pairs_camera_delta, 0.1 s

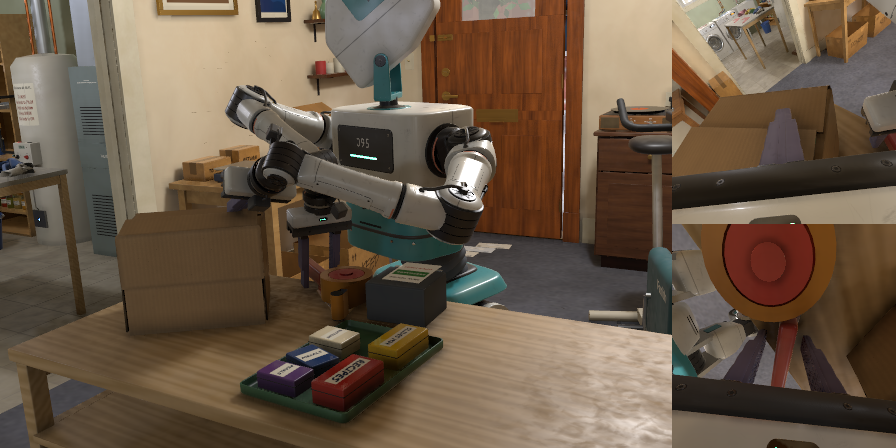R -37 118 1606, -1 91 42, -93 14 -33, 52. L -202 -34 1467, -44 26 86, 90 7 44, 0. Base. Camera 517, -6 -97 -24

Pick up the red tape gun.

R: position x=-1 y=+3 z=+1 rotation rx=+0.0 ry=+0.1 rz=-0.1 | L: position x=+1 y=+13 z=+3 rotation rx=-1.1 ry=+0.5 rz=-1.4 | base forward=+0 left=+0 turn_left=+0.0
